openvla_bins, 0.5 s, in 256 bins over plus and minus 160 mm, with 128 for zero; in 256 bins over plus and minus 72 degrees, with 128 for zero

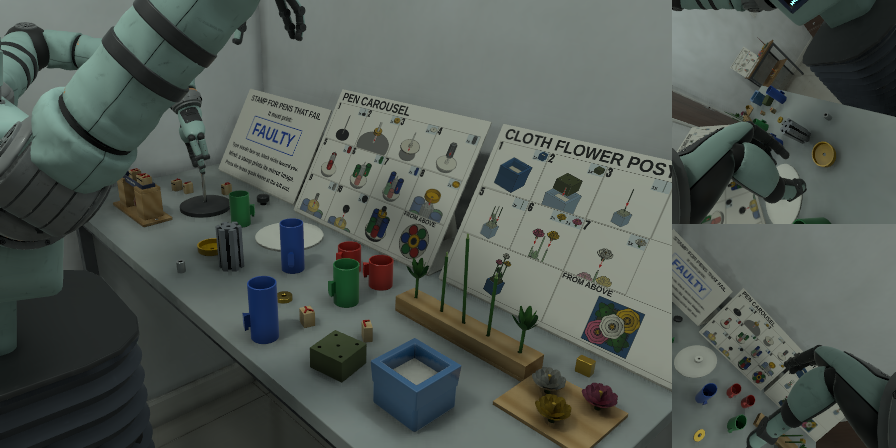R -102 -281 911, 1 92 39, 79 -25 56, 81, tips 13 -10 103, 18 89 104, 3 89 105. L -277 -118 1234, 9 90 43, -48 -34 81, 20, tips 13 -17 104, 13 -62 106, 6 -37 62. Base. Camera 530, -1 -92 -39

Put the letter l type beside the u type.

128 128 128 128 128 128 255 128 128 128 128 128 128 128 128 128 200 149 72 127 135 135 62 128 128 128 128 128 128 128 128 128 128 128 128
